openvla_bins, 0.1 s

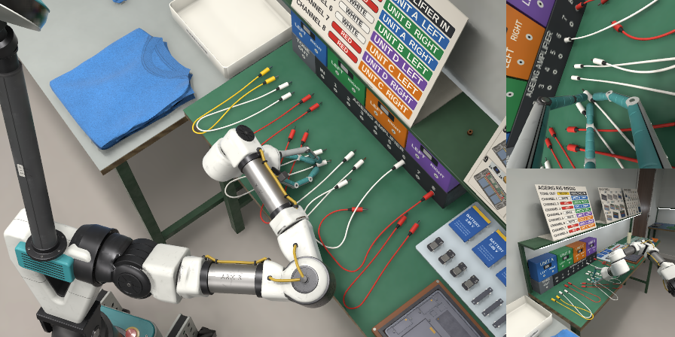R 155 -11 2041, 77 3 64, -53 57 62, 12, tips 0 -13 200, 11 5 200, -11 5 199. Base. Camera 1829, -9 -46 -89

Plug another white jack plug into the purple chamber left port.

128 128 128 128 128 128 23 128 125 128 120 124 124 136 124 124 128 128 128
